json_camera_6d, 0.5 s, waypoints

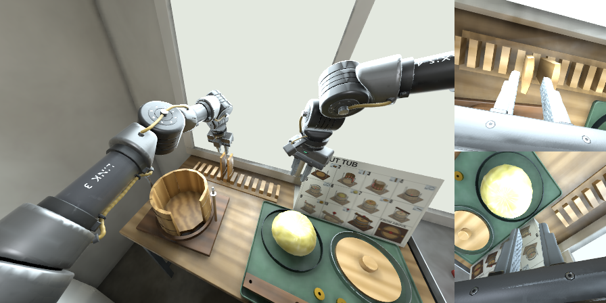R 234 76 497, 1 79 61, -65 -46 61, 25. L -21 -4 767, 11 62 78, 92 23 -31, 30. Base. Camera 682, 0 -79 -62
{"right": {"position": [0.234, 0.076, 0.497], "rotation": [-0.763, 0.399, -0.509, -0.647, -0.464, 0.605], "gripper": 0.025}, "left": {"position": [-0.021, -0.004, 0.767], "rotation": [0.372, -0.753, 0.543, 0.922, 0.233, -0.308], "gripper": 0.030}, "base": [0.000, 0.000, 0.000]}

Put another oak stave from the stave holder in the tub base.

{"right": {"position": [0.233, 0.075, 0.497], "rotation": [-0.763, 0.400, -0.508, -0.647, -0.464, 0.606], "gripper": 0.025}, "left": {"position": [-0.022, 0.026, 0.792], "rotation": [0.366, -0.757, 0.541, 0.925, 0.233, -0.300], "gripper": 0.030}, "base": [0.000, 0.000, 0.000]}
